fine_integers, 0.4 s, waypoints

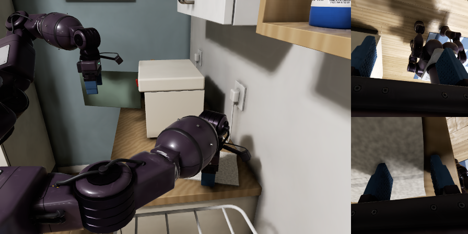R 903 15 815, 0 0 -100, -31 -95 0, 60. L 533 350 1002, 0 0 -100, 0 -100 0, 94. Camera 728 -550 1292, 11 89 -44, 99 -13 0
90259,1502,81522,-30986,4879,-1,6050,53294,35045,100196,-31386,-30,7,9400

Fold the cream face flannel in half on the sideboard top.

90216,1236,81111,-31056,4869,60,4849,53305,35129,100128,-31417,-21,-2,9400
